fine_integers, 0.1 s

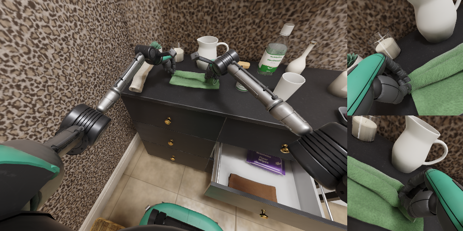R 715 55 877, 19 21 -96, 98 1 20, 0, tips 17 52 119, 22 56 125, 4 57 125, -12 51 122, -27 54 109. L 732 238 876, 20 -21 -96, -98 2 -21, 0, tips 16 -44 122, 18 -59 126, 4 -56 126, -13 -49 122, -28 -52 109. Base. Head 18 42. Camera 143 26 1265, 60 23 -77, 31 -95 -5
71532,5514,87734,-21636,-22263,-4462,0,1706,5167,11888,2240,5641,12499,396,5674,12496,-1207,5090,12171,-2728,5401,10907,73240,23797,87564,-21483,22423,-4575,0,1570,-4368,12246,1800,-5930,12639,421,-5612,12615,-1288,-4948,12196,-2800,-5161,10904,0,0,0,3142,7320

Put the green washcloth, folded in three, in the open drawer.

71611,5487,87520,-21656,-22241,-4455,15,1829,6549,11120,2020,4145,11860,461,4917,12137,-1218,5154,12200,-2730,5396,10908,73300,23861,87248,-21465,22414,-4562,19,1828,-6886,10959,1948,-3855,11807,414,-4551,12117,-1289,-4944,12197,-2796,-5158,10905,3,10,0,3140,7327
